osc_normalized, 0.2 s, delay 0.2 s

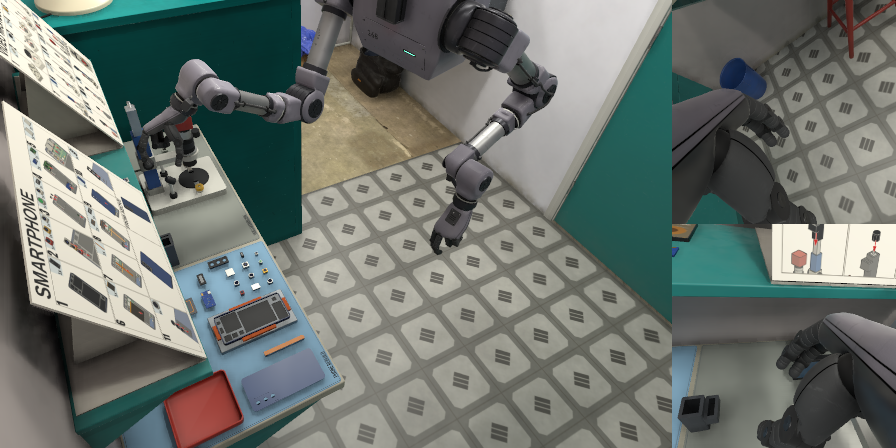R 633 -230 1077, 26 33 -91, 72 -70 -5, 56, tips 15 12 124, 24 82 126, 5 83 125, -11 40 66, -27 38 59. L 80 304 829, -33 10 -94, -94 7 34, 79, tips 15 0 124, 25 -93 125, 5 -94 126, -11 -40 66, -27 -38 59. Base. Camera 984 699 1857, -50 -47 -73, -72 69 5

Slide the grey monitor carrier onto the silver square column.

[0.146, 0.149, -0.141, 0.015, -0.023, 0.219, -0.17, 0.000, 0.000, 0.000, 0.000, 0.000, 0.000, 0.000, 0.000, 0.000, 0.000, 0.000, 0.000, 0.000, 0.000, 0.000, 0.000, 0.000, 0.000, 0.000, 0.000, 0.000, -0.64, 0.000, 0.000, 0.000, 0.000, 0.000, 0.000, 0.000, 0.000, 0.000, 0.000, 0.000, 0.000, 0.000, 0.000, 0.000, 0.000, 0.000, 0.000]
